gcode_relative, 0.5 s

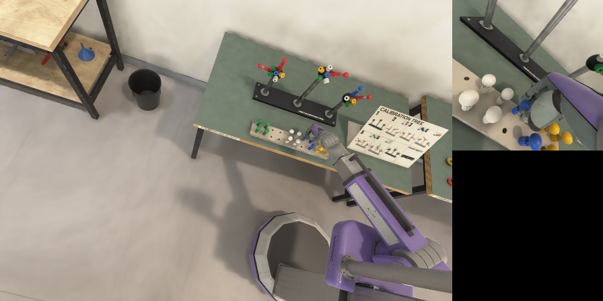R 567 373 800, 0 0 -100, 100 8 0, 17, tips 15 32 121, 23 64 123, 5 64 122, -8 28 64, -17 31 56. Base. Camera -174 861 1960, 38 -7 -92, 31 -93 20

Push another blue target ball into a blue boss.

G91 G1 X1.4 Y-0.1 Z34.6 A0.0 B0.0 C0.0 S1.3
M100 (thumb) 0.6 2.4 -1.2
M100 (index) -0.2 -2.0 -0.9
M100 (middle) -0.1 -1.0 -0.9
